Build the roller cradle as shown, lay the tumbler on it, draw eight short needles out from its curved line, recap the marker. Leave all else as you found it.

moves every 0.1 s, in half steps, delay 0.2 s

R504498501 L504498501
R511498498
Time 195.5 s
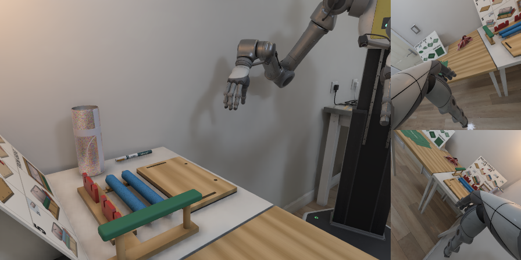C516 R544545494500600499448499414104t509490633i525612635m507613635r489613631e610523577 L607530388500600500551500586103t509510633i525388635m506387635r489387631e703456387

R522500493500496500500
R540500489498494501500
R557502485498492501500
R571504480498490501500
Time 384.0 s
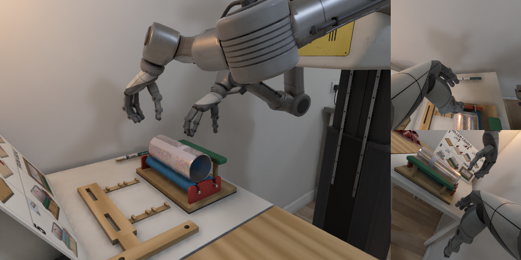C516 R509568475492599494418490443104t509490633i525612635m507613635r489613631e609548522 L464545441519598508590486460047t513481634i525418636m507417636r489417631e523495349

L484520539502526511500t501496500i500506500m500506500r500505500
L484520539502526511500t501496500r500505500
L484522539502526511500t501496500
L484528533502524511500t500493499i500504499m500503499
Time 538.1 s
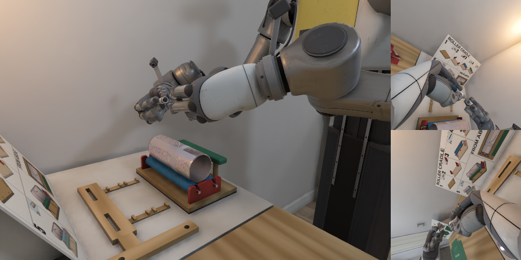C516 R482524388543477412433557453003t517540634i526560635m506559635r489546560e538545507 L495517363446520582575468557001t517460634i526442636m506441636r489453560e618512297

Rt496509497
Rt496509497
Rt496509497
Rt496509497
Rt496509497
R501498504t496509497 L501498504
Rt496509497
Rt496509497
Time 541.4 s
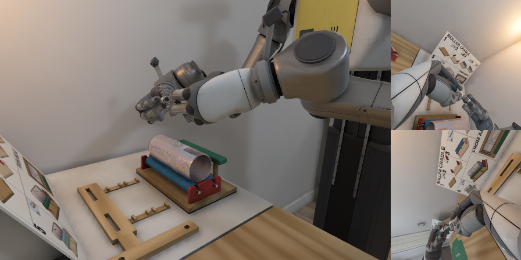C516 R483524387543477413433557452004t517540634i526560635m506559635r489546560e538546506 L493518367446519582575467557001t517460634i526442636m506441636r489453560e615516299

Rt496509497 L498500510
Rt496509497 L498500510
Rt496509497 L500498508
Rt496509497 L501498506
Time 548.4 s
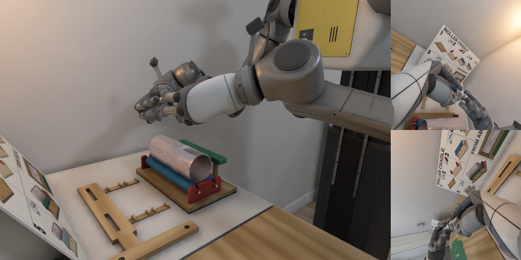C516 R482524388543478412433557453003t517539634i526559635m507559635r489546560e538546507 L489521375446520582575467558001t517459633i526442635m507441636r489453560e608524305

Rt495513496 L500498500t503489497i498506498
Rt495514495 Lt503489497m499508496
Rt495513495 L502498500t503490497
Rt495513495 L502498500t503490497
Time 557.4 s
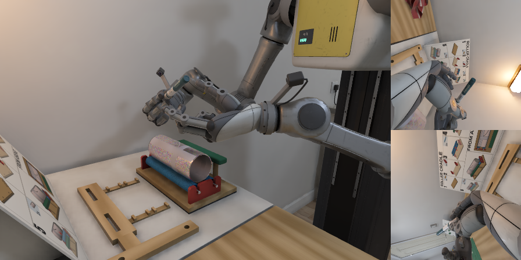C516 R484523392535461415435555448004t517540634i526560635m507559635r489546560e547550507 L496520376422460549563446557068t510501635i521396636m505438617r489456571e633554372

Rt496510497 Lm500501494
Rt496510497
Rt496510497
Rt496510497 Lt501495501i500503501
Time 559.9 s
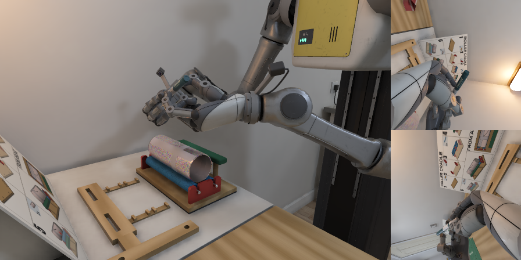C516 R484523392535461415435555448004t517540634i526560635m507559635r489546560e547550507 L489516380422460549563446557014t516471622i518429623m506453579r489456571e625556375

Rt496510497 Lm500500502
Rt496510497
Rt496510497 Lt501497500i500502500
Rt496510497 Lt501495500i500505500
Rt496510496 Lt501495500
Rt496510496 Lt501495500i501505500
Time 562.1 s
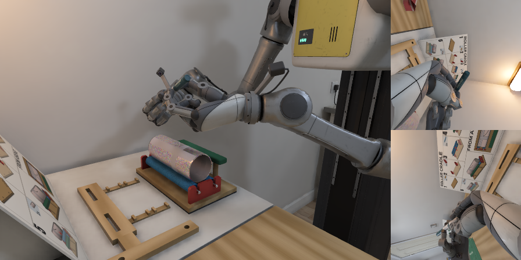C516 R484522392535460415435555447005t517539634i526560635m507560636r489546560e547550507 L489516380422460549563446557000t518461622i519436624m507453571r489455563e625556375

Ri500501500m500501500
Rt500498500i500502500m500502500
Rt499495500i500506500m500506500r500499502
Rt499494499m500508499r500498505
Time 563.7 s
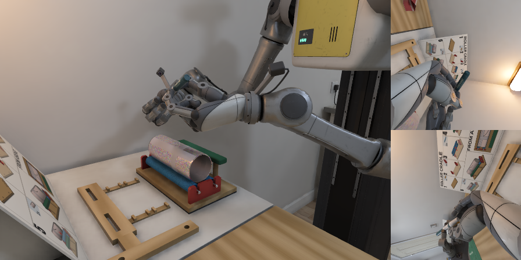C516 R484523392535460415435555448031t515527634i525574635m507574635r489544571e547550507 L489516380422460549563446557001t518461622i519436624m507452570r489454562e625556375

Lt500495499
Lt500495499
Lt500495499
Lt500495498
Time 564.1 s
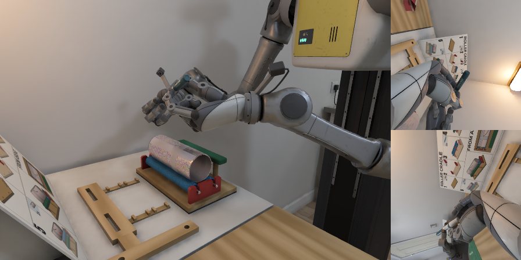C516 R484523392535460415435555448035t514525634i525576635m507576635r489544571e547550507 L489516380422460549563446557001t518461622i519436624m507452570r489454562e625556375

Lt500495498
Lt500495498
R501500504t500498500i500502500m500502500 Lt500495498
R499502512502502500500t499496500i500504500m500504500 Lt499495498
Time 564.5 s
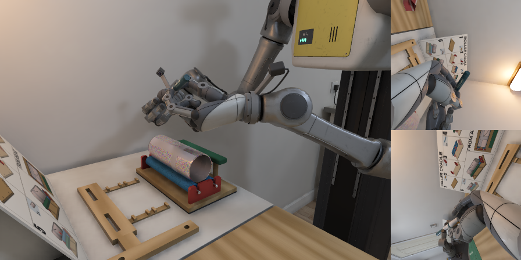C516 R484523392535460415435555448035t514525634i525576635m507576635r489544571e547550507 L489516380422460549563446557001t518461622i519436624m507452570r489454562e625556375

R496504524504506501500t500498500i500502500m500502500 Lt499495498
R493508537508510502500t499496500i500504500m500504500 Lt499495499
R491510547510514502500t500498500i500502500m500502500 Lt499495499
R491508551512516503500t499495500i500505500m500505500 Lt499495498
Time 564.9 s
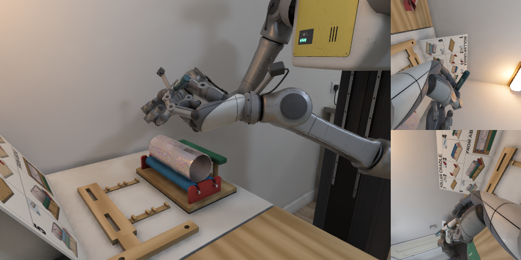C516 R484523394533462414434556450041t514522634i525579635m507579635r489544571e548550509 L489517380422460549563446557001t518461622i519436624m507452570r489454562e625556375

R493506552514518503500t499493500i500507500m500507500 Lt499495498
R496506550514520503500t499493500 Lt499495498
R498504549513522505500m500504500 Lt499495498
R498504551513520505500 Lt499495498
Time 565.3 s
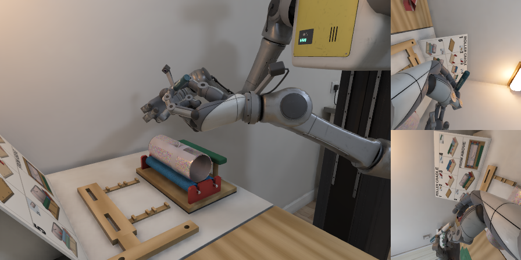C516 R481526405523471407428559463051t513517634i525585635m507585636r489544571e555551515 L489516380422460549563447557001t518461622i519436624m507452570r489454562e625556375

R498506551514520503500 Lt499495499
R500508549514520503500 Lt499495499
R500510549516520504500 Lt499495499
R502514550516518504500 Lt499495498
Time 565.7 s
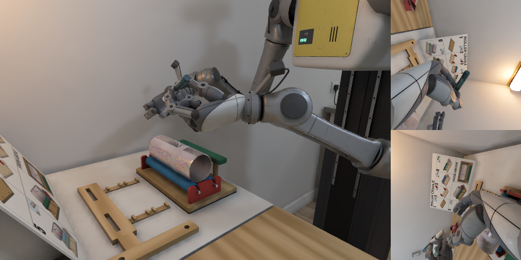C516 R479528416509482402422560482059t512513634i525588635m507589635r489544571e565552517 L490516380422460549563447557001t518461622i519436624m507452570r489454562e625556375

R506516551516518504500 Lt499495498
R508520553518518502500 Lt499495498
R507522555518518502500 Lt499495498
R506520553518516502500 Lt499495498
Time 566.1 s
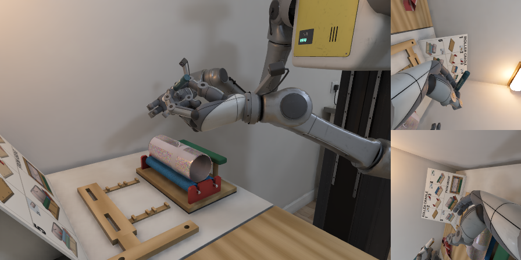C516 R479532427495494400419559500059t512513634i525588635m507589635r489544571e575553518 L489516380422460549563447557001t518461622i519436624m507452570r489454562e624556375

R508522553518516502500 Lt499495498
R509524556518516502500 Lt499495498
R514526553518516500500 Lt499495499
R520526546518514500500 Lt499495499
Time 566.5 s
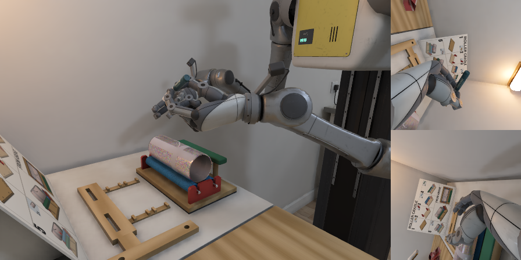C516 R480537440482508402419556519059t512513634i525588635m507589635r489544571e584553519 L489516380422460549563447557001t518461622i519436624m507452570r489454562e624556375

R530530538521510499500 Lt499495499
R540536530521508497500 Lt499495498
R547538528520506495500 Lt499495498
R551540527520506493500 Lt499495498
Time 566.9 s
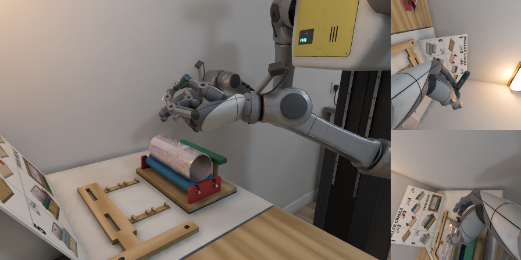C516 R483544451473522406422552535059t512513634i525588635m507589635r489544571e594552520 L489516380422460549563447557001t518461622i519436624m507452570r489454562e624556375

R551538527520506495500 Lt499495498
R551538529520504495500e554484505 Lt499495498
R549540528520504493500 Lt499495498
R547542528520506493500 Lt499495498
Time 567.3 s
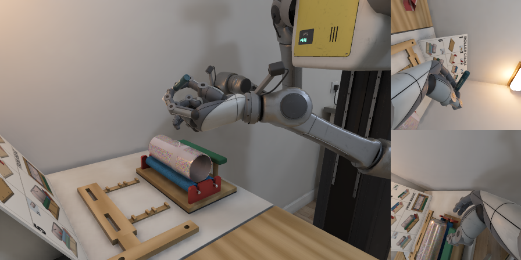C516 R494554457469537413427549547059t512513634i525588635m507589635r489544571e607550519 L489516380422460549563447557001t518461622i519436624m507452570r489454562e624556375

R545544526520506495500 Lt499495499
R545548519520504495500e541480510 Lt499495499
R544550515518504494500e531480526 Lt498495499
R539552516518504494500 Lt499495498
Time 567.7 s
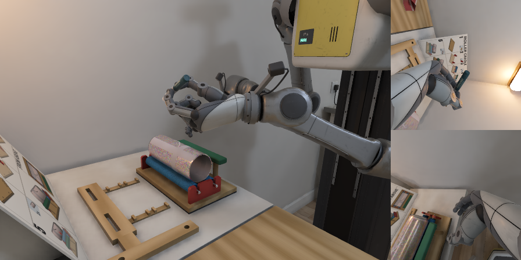C516 R504564464468552421431545557059t512513634i525588635m507589635r489544571e619547518 L489516380422460549563447557001t518461622i519436624m507452570r489454562e624556375

R537554515518504494500 Lt499495498
R538554513516506494500e532486485 Lt498495498
R536552511516506494500e521486507 Lt498495498
R534548511514504493500e514488512 Lt498495498
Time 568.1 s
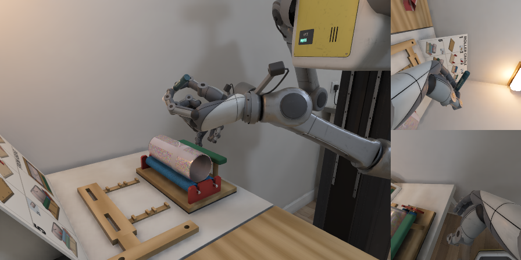C516 R512576468468564430435539565059t512513634i525588635m507589635r489544571e627543519 L489516381422460549563447557001t518461622i519436624m507452570r489454562e624556375

R531542510512504495500 Lt498495498
R521530507509502496500 Lt498495498
R512518503507502498500 Lt498495498
R506508501 Lt498495499
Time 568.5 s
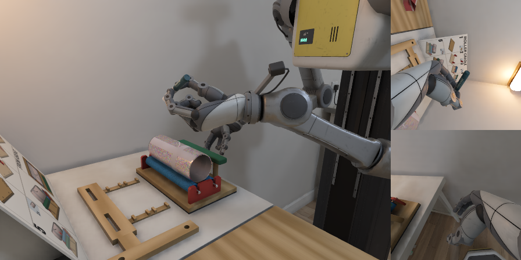C516 R520587471469572438439535571059t512513634i525588635m507589635r489544571e631540519 L489516381422460549563447557001t518461622i519436624m507452570r489454562e624556375

Lt498495499
Lt498495498
Lt498495498
Lt498495498
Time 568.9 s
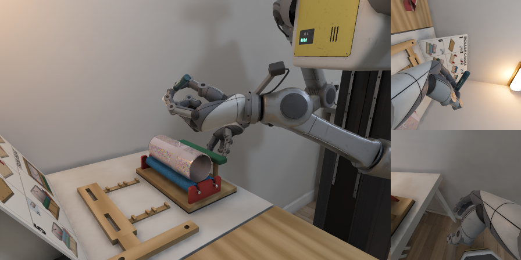C516 R521590471469574441440533573059t512513634i525588635m507589635r489544571e632540517 L490516380422460549563446557001t518461622i519436624m507452570r489454562e624556375

Lt498495498
Lt498495498
R500500500 Lt498495498
Lt498495499
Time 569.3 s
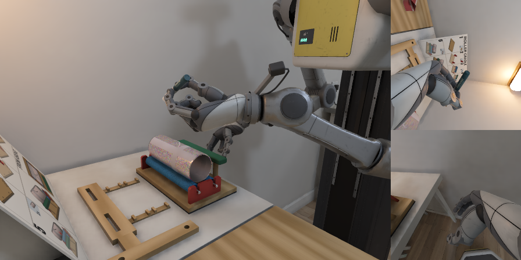C516 R521590471469574441440533573059t512513634i525588635m507589635r489544571e632540517 L490516380422460549563446557001t518461622i519436624m507452570r489454562e624556375

Lt498495499
Lt498495498
Lt498495498
L502500500496500499500t498495498
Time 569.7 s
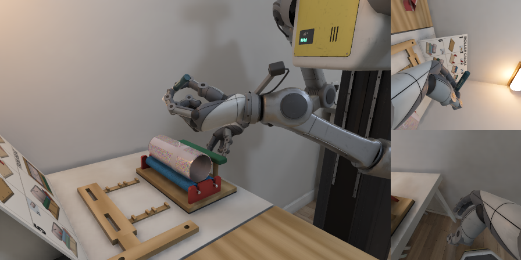C516 R521590471469574441440533573059t512513634i525588635m507589635r489544571e632540517 L490516380422460549563446557001t518461622i519436624m507452570r489454562e624556375

L500500502493502496500t498495498e497498468
L499500504487506493500t498495498
R500498498 L497500503482510489500t498495498
L497500505478512488500t498495499
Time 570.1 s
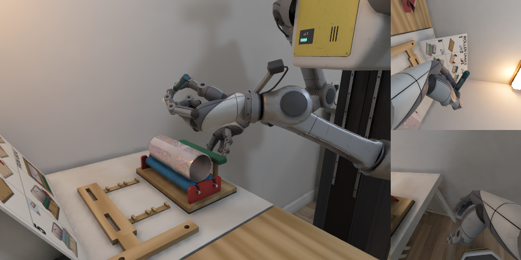C516 R521590471469574441440533573059t512513634i525588635m507589635r489544571e632540517 L489517381422464551562447558001t518461622i519436624m507452570r489454562e624556372

L495500505477514486500t498495499
L494500507475514486500t498495499
L494500507475514486500t498495498
L496500509475514486500t498495498
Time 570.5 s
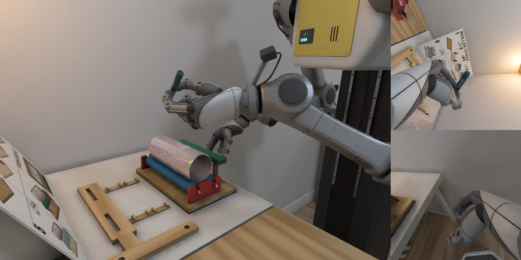C516 R521590471469574441440533573059t512513634i525588635m507589635r489544571e632540517 L488518382425481563563451561001t518461622i519436624m507452570r489454562e620554355

L496498509475512486500t498495498
L496500509473512485500t498495498
L493500511473514485500t498495498e448460426
L493500511475514486500t498495498
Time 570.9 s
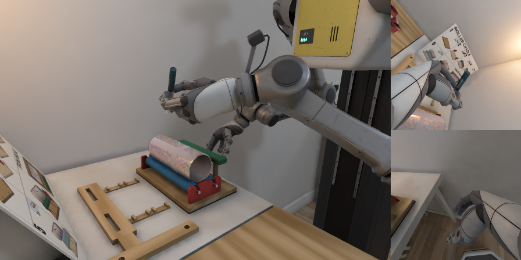C516 R521590471469574441440533573059t512513634i525588635m507589635r489544571e632540517 L487519385430501571564457564001t518461622i519436624m507452570r489454562e612548338

L495500511475514486500t498495498
L497498512475514486500t498495499
L495498511475514486500t498495499
L495500511474514487500t498495498e441454455
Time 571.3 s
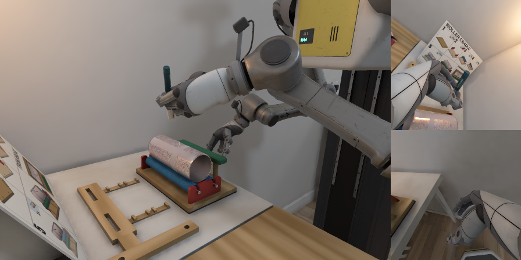C516 R521590471469574441440533573059t512513634i525588635m507589635r489544571e632540517 L486520387438523576566462565001t518461622i519436624m507452570r489454562e601540325

L493500511474514487500t498495498
L493500513476514490500t498495498
L492500515475516492500t498495498
L492502517475516492500t498495498
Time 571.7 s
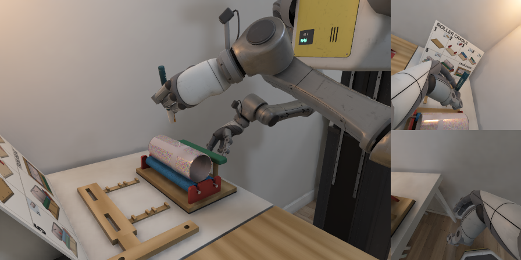C516 R521590471469574441440533573059t512513634i525588635m507589635r489544571e632540517 L484521389449542575569469565001t518461622i519436624m507452570r489454562e588531316

L492502517475518494500t498495498
L492502517476518498500t498495499i501506498
L491504518477518501500t498495499
L491504518477520501500t498495498e464466489
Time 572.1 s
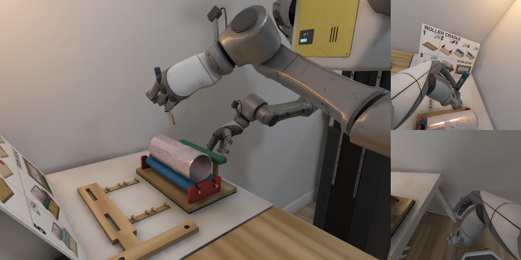C516 R521590471469574441440533573059t512513634i525588635m507589635r489544571e632540517 L483523392461558571576477561001t518461622i519436624m507452570r489454562e578523312

L493502521477522503500t498495498i501505498
L493504521477522503500t498495498
L491506520477520503500t498495498
L491504520478520505500t498495498
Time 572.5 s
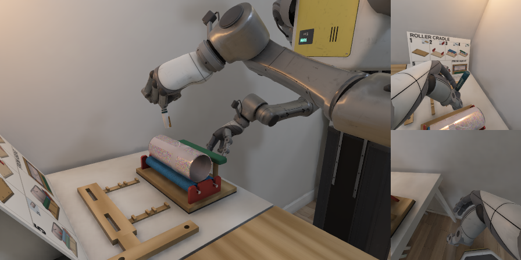C516 R521590471469574441440533573059t512513634i525588635m507589635r489544571e632540517 L481525396470570565585488551001t518461622i519437624m507452570r489454562e570517311

L493504521478522505500t498495498
L493506521479522503500t498495499
L491506520479522503500t498495499
L490504522476520504500t498495498
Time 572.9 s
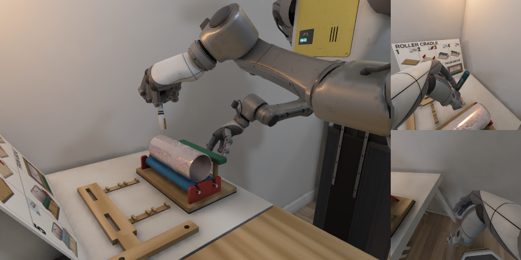C516 R521590471469574441440533573059t512513634i525588635m507589635r489544571e632540517 L479527400478579556592499538001t518461622i519437624m507452570r489454562e563512311

L492504523476520504500t498495498e464470505
L492504523478522505500t498495498
L491504520479522503500t498495498
L493506521479522503500t498495498
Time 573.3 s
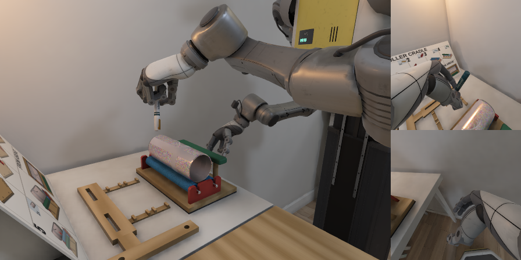C516 R521590471469574441440533573059t512513634i525588635m507589635r489544571e632540517 L477529405483588545597507522001t518461622i519437624m507452570r489454562e555506313

L495506521478522505500t498495498
L495506521476520504500t498495499
L493504521476520504500t498495499
L492506523479522503500t498495498
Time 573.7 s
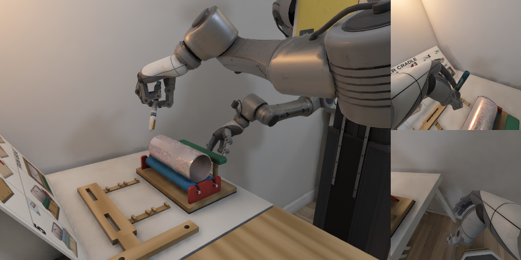C516 R521590471469574441440533573059t512513634i525588635m507589635r489544571e632540517 L475531409487594532599513504001t518461622i519437624m507452570r489454562e548501315

L492506525479522503500t498495498
L491506527478520505500t498495498
L491508527478520505500t498495498e465472524
L494506517485514502500t498495498
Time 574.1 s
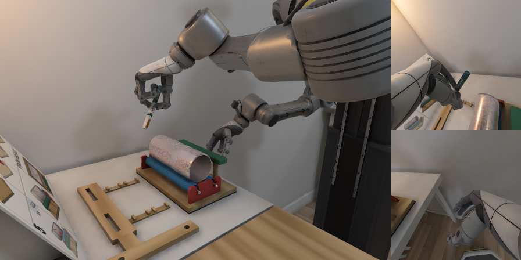C516 R521590471469574441440533573059t512513634i525588635m507589635r489544571e632540517 L473533413488598517598515486001t518461622i519437624m507452570r489454562e541496319

Lt498495498
L502498500t498495499
Lt498495499
L502498500500502500500t498495498
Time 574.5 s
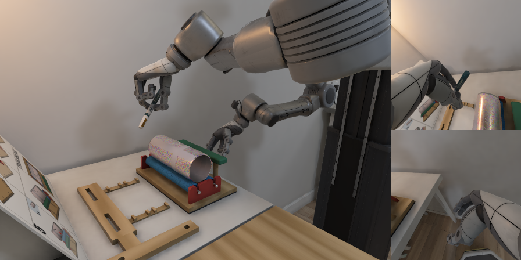C516 R521590471469574441440533573059t512513634i525588635m507589635r489544571e632540517 L471534416487599509596515477001t518461622i519437624m507452570r489454562e536492323

L497504514494508501500t498495498
L488512530485516502500t498495498
L482518541481522503500t498495498
L481520545479524503500t498495498
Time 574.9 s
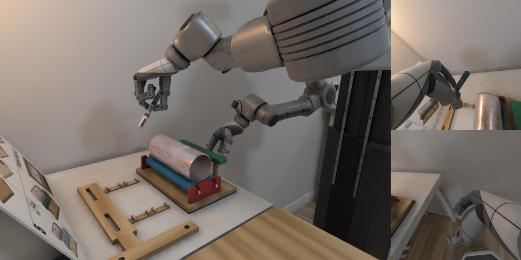C516 R521590471469574441440533573059t512513634i525588635m507589635r489544571e633540517 L471535418487599507595514472001t518461622i519437624m507452570r489454562e535491324

L480522549479522503500t498495498
L479526552481522503500t498495499
L476530554483522504500t498495499e465488559
L475532553483522504500t498495498
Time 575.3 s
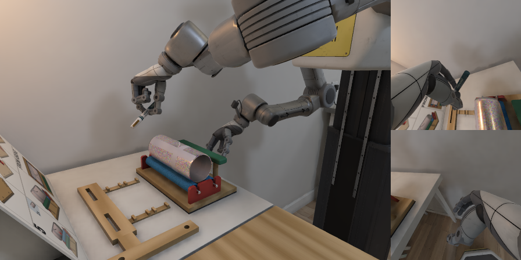C516 R521590471469574441440533573059t512513634i525588635m507589635r489544571e632540517 L466540428485599493588510454001t518461622i519437624m507452570r489454562e527488334

L475536553483522504500t498495498
L476540554485520502500t498495498
L477548550487518503500t498495498
L478556546487516503500t498495498
